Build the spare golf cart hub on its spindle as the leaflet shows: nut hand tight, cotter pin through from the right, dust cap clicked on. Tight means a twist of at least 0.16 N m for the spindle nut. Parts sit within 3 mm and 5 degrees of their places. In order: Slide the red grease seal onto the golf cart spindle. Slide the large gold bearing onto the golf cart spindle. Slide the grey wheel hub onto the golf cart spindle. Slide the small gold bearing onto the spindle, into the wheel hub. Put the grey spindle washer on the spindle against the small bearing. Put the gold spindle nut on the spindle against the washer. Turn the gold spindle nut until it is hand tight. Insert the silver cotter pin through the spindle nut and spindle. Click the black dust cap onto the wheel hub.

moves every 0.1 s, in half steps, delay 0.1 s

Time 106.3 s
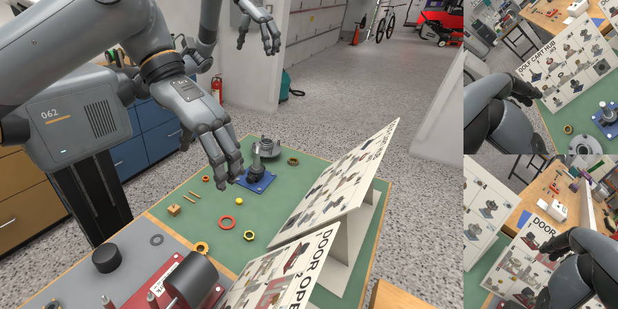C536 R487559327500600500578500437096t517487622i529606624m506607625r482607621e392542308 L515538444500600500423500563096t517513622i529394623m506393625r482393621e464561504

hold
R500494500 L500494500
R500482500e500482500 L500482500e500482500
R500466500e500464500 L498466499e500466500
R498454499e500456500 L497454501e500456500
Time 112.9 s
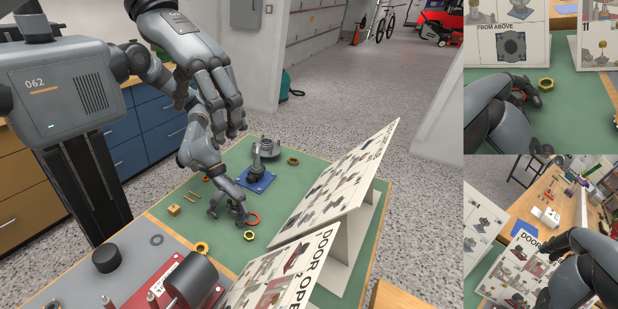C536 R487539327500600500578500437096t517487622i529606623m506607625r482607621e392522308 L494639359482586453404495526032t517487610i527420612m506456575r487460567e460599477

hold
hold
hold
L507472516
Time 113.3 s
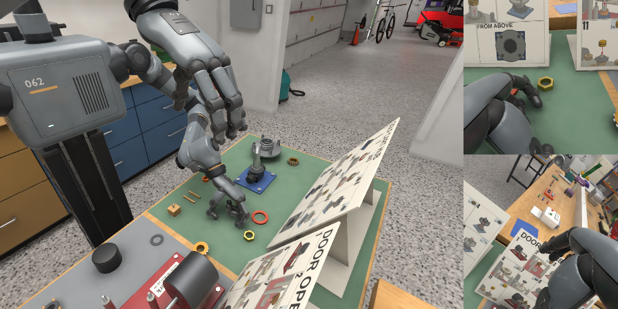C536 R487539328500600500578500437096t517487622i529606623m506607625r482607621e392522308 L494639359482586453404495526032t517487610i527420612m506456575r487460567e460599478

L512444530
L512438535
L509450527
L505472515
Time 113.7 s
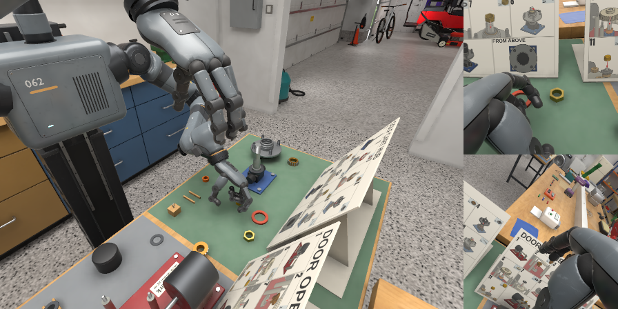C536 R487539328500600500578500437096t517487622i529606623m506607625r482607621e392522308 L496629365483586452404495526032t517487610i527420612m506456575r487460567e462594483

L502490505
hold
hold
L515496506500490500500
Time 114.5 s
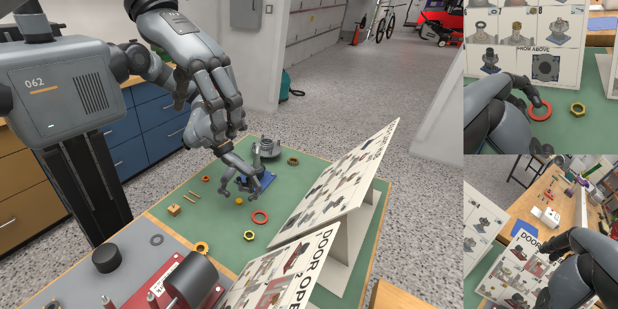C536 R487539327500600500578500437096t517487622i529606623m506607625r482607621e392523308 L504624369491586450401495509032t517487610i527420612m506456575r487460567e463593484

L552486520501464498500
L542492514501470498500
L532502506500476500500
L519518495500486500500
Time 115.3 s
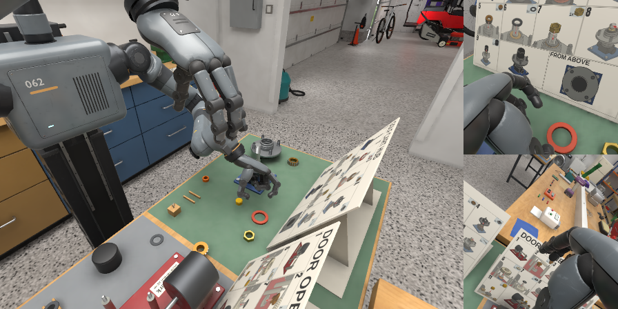C536 R487539327500600500578500437096t517487622i529606623m506607625r482607621e392523308 L517627371505586450402495481032t517487610i527420612m506456575r487460567e463597476

hold
L499518491e502500494
L500534483
L501538481
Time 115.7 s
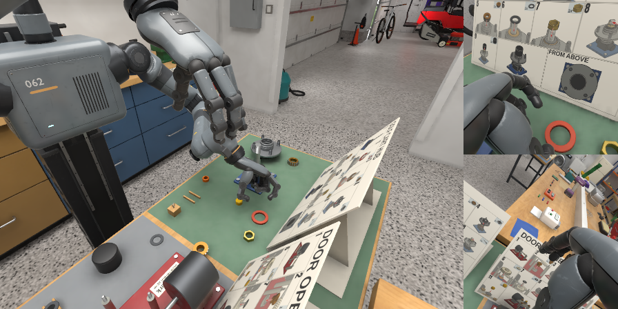C536 R487539328500600500578500437096t517487622i529606623m506607625r482607621e392523308 L517630369505586450402495481032t517487610i527420612m506456575r487460567e463598475

L501532481
L501528486
L501524487
L501522487
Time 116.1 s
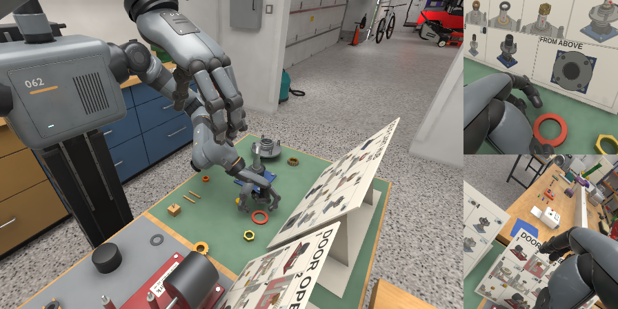C536 R487539327500600500578500437096t517487622i529606624m506607625r482607621e392523308 L518636366505586450402495481032t517487610i527420612m506456575r487460567e462600472

L501520487
L501512492
hold
hold
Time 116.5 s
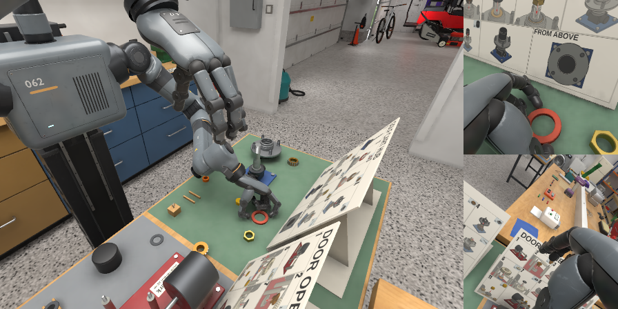C536 R487539327500600500578500437096t517487622i529606623m506607625r482607621e392523308 L518640364505586450402495481032t517487610i527420612m506456575r487460567e462601469

Lt500497498i500503497
Lt500495498i500505498
Li500505498
Lt500496499i500504499
Lt500497500i500501500
Lt500497499i500503499m500500499r500500499
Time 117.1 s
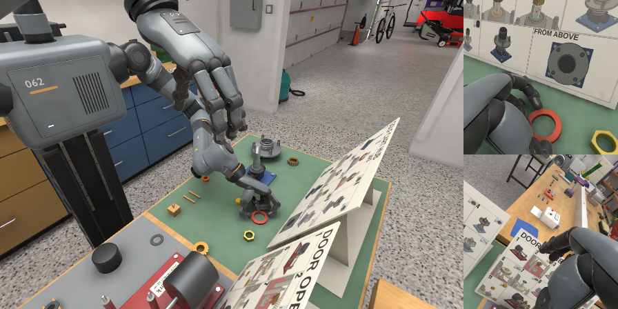C536 R487539327500600500578500437096t517487622i529606623m506607625r482607621e392523308 L518640364505586450402495481026t517483608i527424609m506456575r487460567e462601469

Lt500496499i499505498m500500497r500500497
Lt500495499
Li500506498m500500497r500500497
Lt501493499i500507498m500500497r500500497
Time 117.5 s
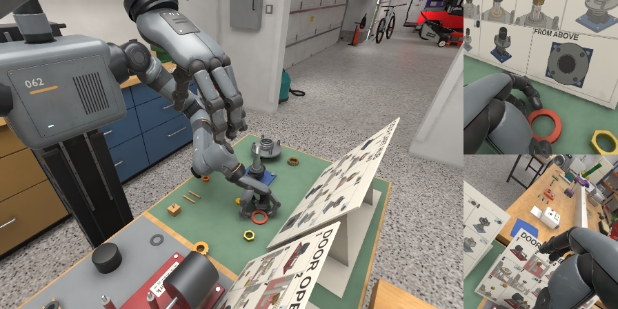C536 R487539327500600500578500437096t517487622i529606623m506607625r482607621e392523308 L518640364505586450402495481026t517483608i527424609m506456572r487460564e462601469

Lm500500497r500500497
L499496502t501492499i499508498m500500497r500500497
L499478502
L500456506500502500500t501491498m500500497r500500497e513484510
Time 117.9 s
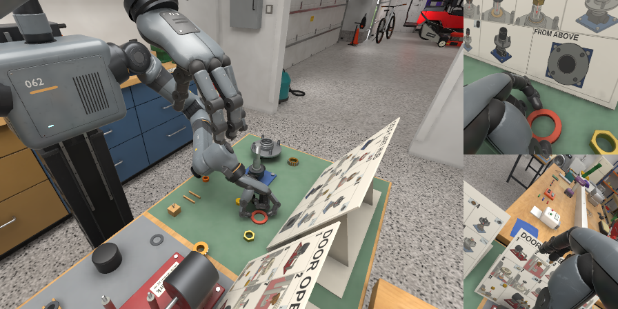C536 R487539327500600500578500437096t517487622i529606624m506607625r482607621e392523308 L518639364505586450402495481026t517483608i527424609m506456569r487460561e462601469

L501434520500506500500e518472524
L502416533502510501500e519464540
L501406541502514501500t502492498i499509497m500500497r500499499e518458548
L502402546500516500500e515454551
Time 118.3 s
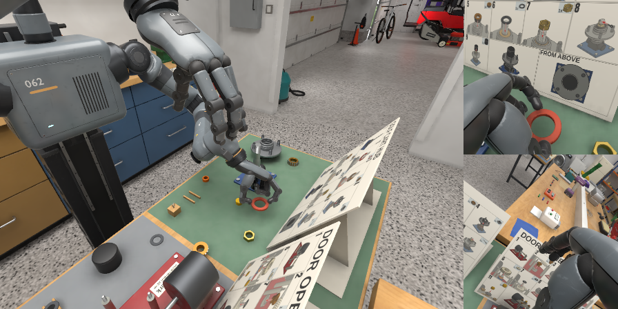C536 R487539327500600500578500437096t517487622i529606623m506607625r482607621e392522308 L518626368503586450401495485026t516483608i527424609m506456566r487460558e465596474

L502402546500516500500e512450552
L501404548500516500500m500499499r500499499e508448550
L502418561500516500500
L502434578500516500500
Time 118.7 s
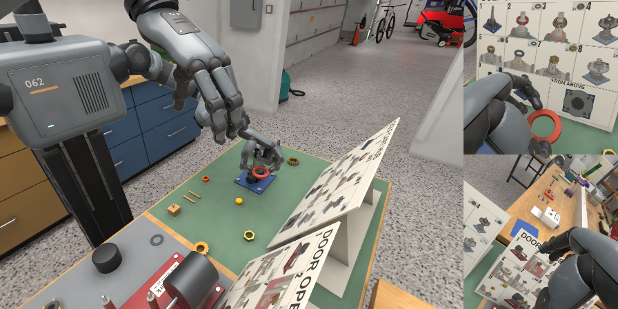C536 R487539327500600500578500437096t517487622i529606623m506607625r482607621e392523308 L518605378497586450400495497026t516483608i527424609m506456564r487459557e467585486

L502458593502516501500
L501480597502514501500
L501498586500512500500
L502510567500510500500
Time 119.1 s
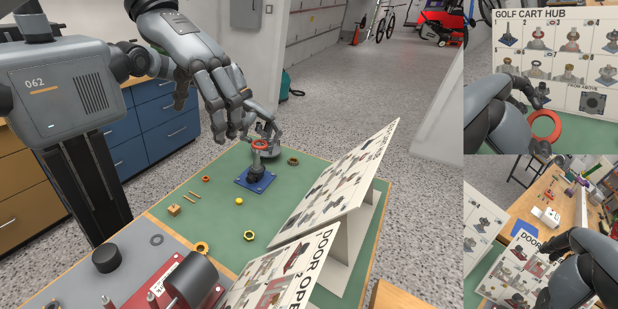C536 R487539328500600500578500437096t517487622i529606624m506607625r482607621e392523308 L518595397492587451400495508026t517483608i527424609m506455564r487458557e458577502

L503524537
L503532514
L501522503
L500508500
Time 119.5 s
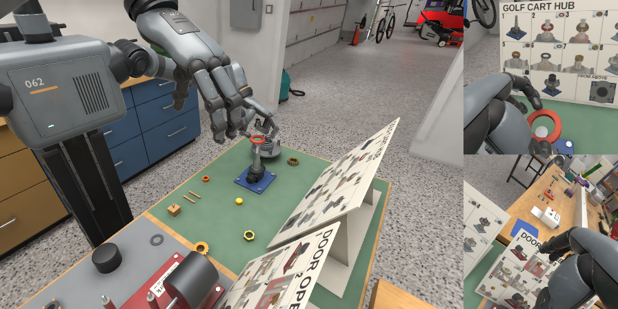C536 R487539328500600500578500437096t517487622i529606624m506607625r482607621e392523308 L518599407489586451401495513026t517483608i527424609m506455564r487458557e450578508

hold
hold
L501508503
L503516503
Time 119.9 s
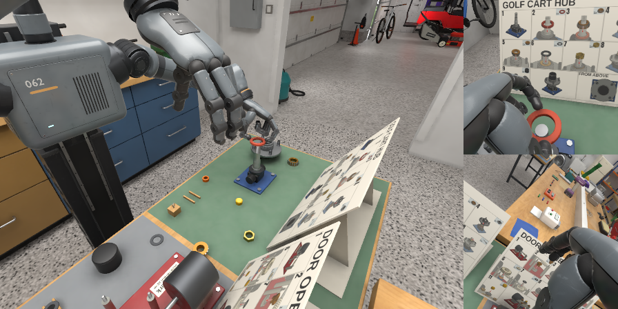C536 R487539327500600500578500437096t517487622i529606623m506607625r482607621e392523308 L518600407489586451401495513026t517483608i527424609m506455564r487458557e449578508

L502522501
L501528498
L500538500
L500546500
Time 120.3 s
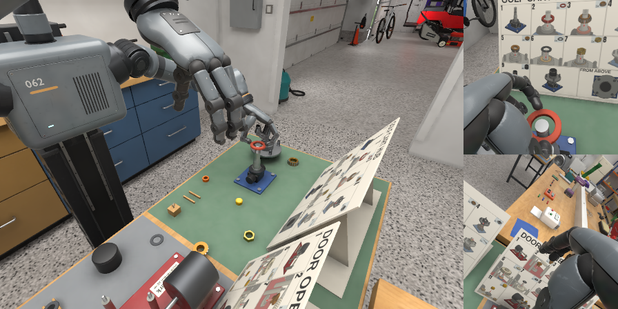C536 R487539327500600500578500437096t517487622i529606624m506607625r482607621e392523308 L519605407489587451401495513026t517483608i527424609m506455564r487458557e448580508

L498552499t503491498r500499500
L499556502
L499554502
L498548499
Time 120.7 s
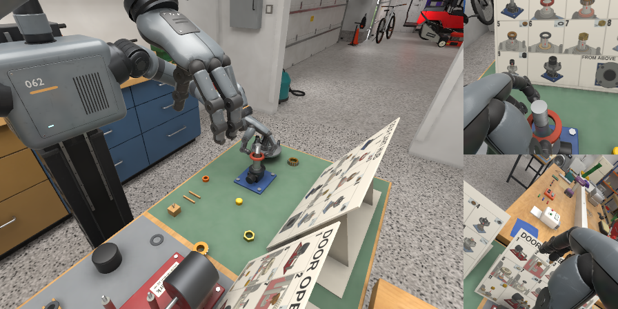C536 R487539327500600500578500437096t517487622i529606624m506607625r482607621e392523308 L519616407489587451401495513026t517483608i527424609m506455564r486457557e446584507

L498536499
L500526500
L500520500
L500516500
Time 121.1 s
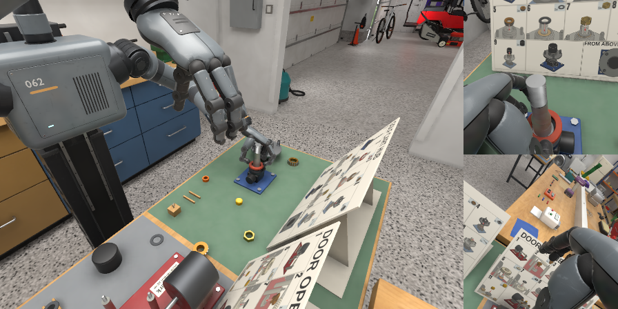C536 R487539327500600500578500437096t517487622i529606624m506607625r482607621e392523308 L519625407489587451401495513026t518483608i527424609m506455564r486457557e443587506

L500510500
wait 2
Lt500493499i499507499
Lt500498500i500502500
Lt500501500i500499500
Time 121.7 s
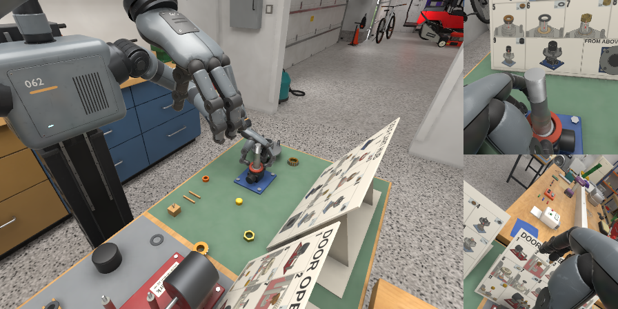C536 R487539328500600500578500437096t517487622i529606624m506607625r482607621e392523308 L519626407490586451401496513027t518483608i527424609m506455564r486457557e443588506

hold
Lt500503500i500498500
Lt500503502i500497502
Lt500507506i501493507m500500502r500501501
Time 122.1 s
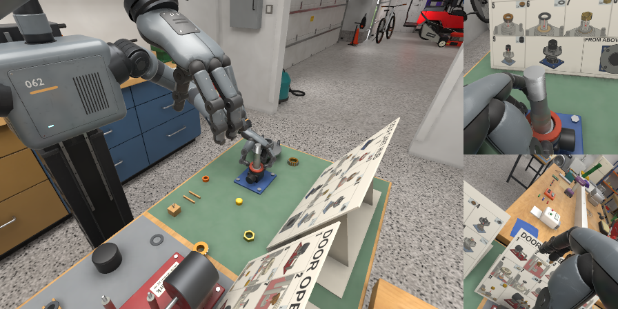C536 R487539327500600500578500437096t517487622i529606623m506607625r482607621e392523308 L519627407489587451401495513029t518485608i527423609m506455564r486457557e443588506

Lt500510512i501487514m500501506r500501505
Lt499513514i501486514m500500506r500503507
L500500500t499517510i501485508m500500506r500502507
Lt499515504i501487502m500500506r500501505
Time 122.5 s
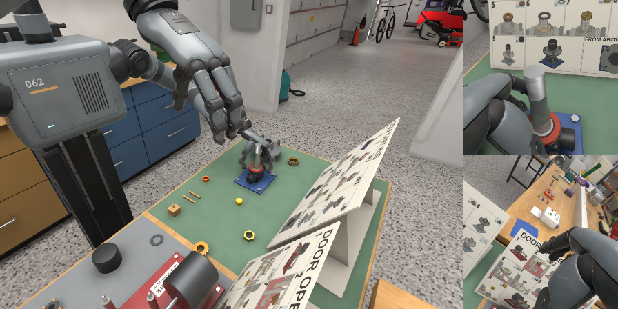C536 R487539327500600500578500437096t517487622i529606623m506607625r482607621e392523308 L519627407489587451401495513049t517497622i528407624m506456569r487459562e443588506

Lt500512499i501491499r500500503
Lt500507498i500494499
Lr500500501
Lm500500501
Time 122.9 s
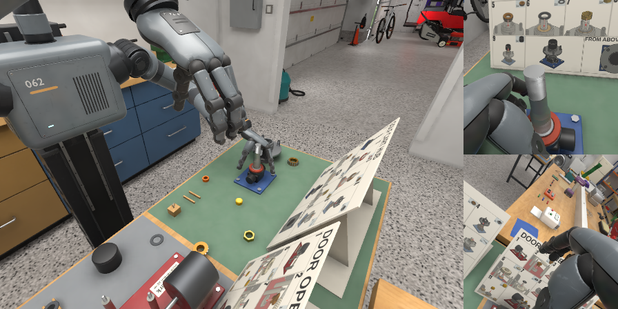C536 R487539327500600500578500437096t517487622i529606623m506607625r482607621e392523308 L519627407489587451401495513069t517511622i529395624m506456574r487460566e443588505

hold
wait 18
L504476512e506478513
L511456526500502500500
L521456528503514499500
